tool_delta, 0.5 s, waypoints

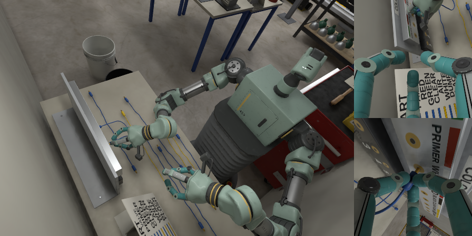R -99 823 383, -81 58 -5, -56 -75 35, 9, tips 0 -14 146, 7 4 144, -13 8 147. L 108 641 199, -67 59 44, 66 22 72, 25, tips 0 21 146, 18 -10 147, -18 -10 146. Base. Camera 1018, 17 83 54, 98 -20 0

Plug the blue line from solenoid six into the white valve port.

R502501503500500500491t500504498i498499499m506496497 L500500500500500500501i501499500m500500500 B500500500
